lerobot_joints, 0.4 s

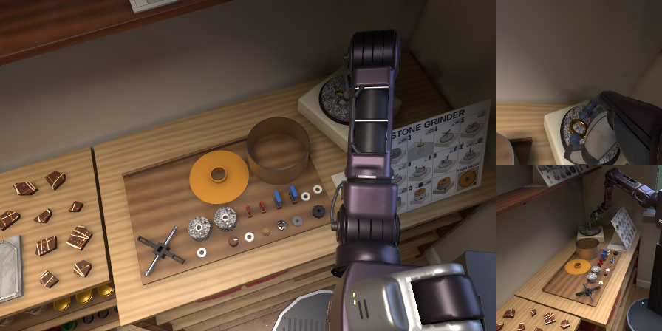R joints -3 118 -102 100 128 39 72, 83 -663 230, 44 -6 -89, -12 -99 1, 15, tips 14 20 90, 14 58 92, 6 37 53, -8 35 47, -19 36 43. Torso joints 783. Base. Camera 205 74 1156, 11 -46 -88, -99 -11 -7
{"j1.pos": -3.0, "j2.pos": 118.4, "j3.pos": -101.6, "j4.pos": 100.5, "j5.pos": 128.1, "j6.pos": 39.1, "j7.pos": 72.5, "grip.pos": 18, "thumb_x.pos": 14.4, "thumb_y.pos": 20.1, "thumb_z.pos": 90.3, "index_x.pos": 14.1, "index_y.pos": 57.6, "index_z.pos": 92.1, "middle_x.pos": 5.6, "middle_y.pos": 37.5, "middle_z.pos": 52.5, "ring_x.pos": -8.3, "ring_y.pos": 35.4, "ring_z.pos": 46.6, "little_x.pos": -18.6, "little_y.pos": 35.6, "little_z.pos": 42.5, "t1.pos": 782.8, "forward.pos": 0.0, "left.pos": 0.0, "turn_left.pos": 0.0}

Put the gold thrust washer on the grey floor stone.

{"j1.pos": -1.3, "j2.pos": 109.4, "j3.pos": -103.1, "j4.pos": 79.4, "j5.pos": 133.9, "j6.pos": 22.5, "j7.pos": 84.5, "grip.pos": 1, "thumb_x.pos": 14.1, "thumb_y.pos": 24.3, "thumb_z.pos": 89.4, "index_x.pos": 14.9, "index_y.pos": 51.0, "index_z.pos": 88.8, "middle_x.pos": 5.6, "middle_y.pos": 37.5, "middle_z.pos": 52.5, "ring_x.pos": -8.4, "ring_y.pos": 35.6, "ring_z.pos": 46.5, "little_x.pos": -18.3, "little_y.pos": 35.7, "little_z.pos": 42.5, "t1.pos": 782.8, "forward.pos": 0.2, "left.pos": 0.1, "turn_left.pos": 0.0}
